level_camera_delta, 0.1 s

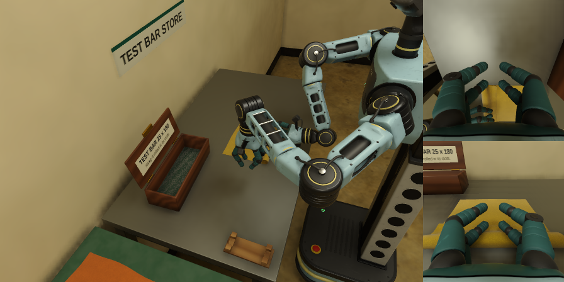R 181 800 948, -90 17 39, 40 0 92, 18, tips 19 -17 131, 19 17 131, -19 17 131, -19 -17 130. L 78 746 741, 0 100 -1, -92 0 40, 18, tips 19 17 131, 19 -17 131, -19 -17 131, -19 17 131. Base. Camera 849, -4 66 75, 100 7 0

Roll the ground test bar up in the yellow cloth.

R500504500500500500501t500500500i500500500m500500500r500500501 L499500500500500500501t500501500i500500500m500500500r500501500 B500500500
